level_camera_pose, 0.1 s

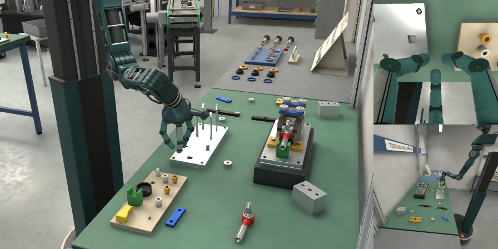R -38 609 1125, 1 100 1, -78 1 -63, 22, tips 0 -19 152, 17 10 152, -16 9 152. Base. Camera 699, -1 43 90, 100 2 0
R491652531501600501422501437022t500500500i500500500m500500500 B500500500

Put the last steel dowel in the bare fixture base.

R482653524500600500414500449022
